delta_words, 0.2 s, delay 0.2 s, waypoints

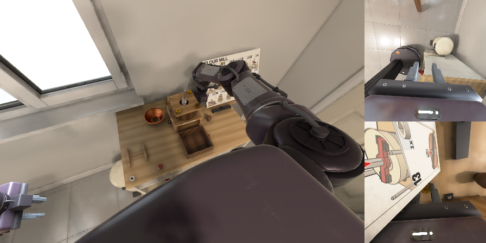R 122 698 614, 0 100 0, 25 0 -97, 25. L -452 501 5, 0 100 0, -39 -1 92, 35. Base. Head -33 56. Camera 713, 0 83 56, 100 0 0

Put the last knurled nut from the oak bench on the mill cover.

R right 1 up 28 near 1 tipaway 0 close 12 L right 0 B500500500 E503500
